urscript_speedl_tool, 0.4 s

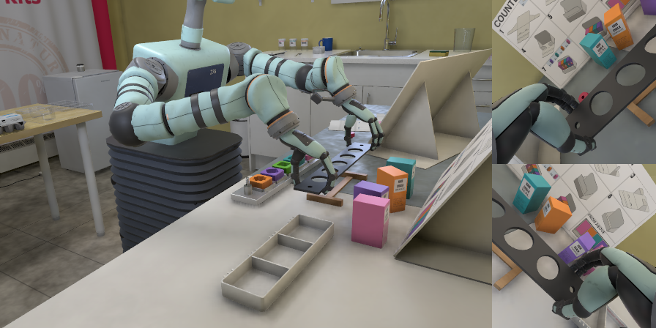R 116 317 756, 0 100 0, 84 0 -54, 49, tips 13 9 104, 20 70 105, 6 70 105. L 279 318 1006, 0 100 0, -84 0 55, 49, tips 13 -8 105, 20 -70 105, 6 -70 105. Base. Camera 384, -2 33 94, 100 5 0

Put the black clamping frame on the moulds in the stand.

speedl(in_tool([0.001, -0.015, -0.004, 0.00, 0.00, 0.00]), a=5) # right
rq_move(146) # right
set_thumb([0.000, 0.000, 0.000]) # right
set_index([0.000, 0.000, 0.000]) # right
set_middle([0.000, 0.000, 0.000]) # right
speedl(in_tool([-0.001, 0.013, -0.004, 0.00, 0.00, 0.01]), a=5) # left
rq_move(148) # left
set_thumb([0.000, 0.000, 0.000]) # left
set_index([0.000, 0.000, 0.000]) # left
set_middle([0.000, 0.000, 0.000]) # left
set_base([0.000, 0.000, 0.000])
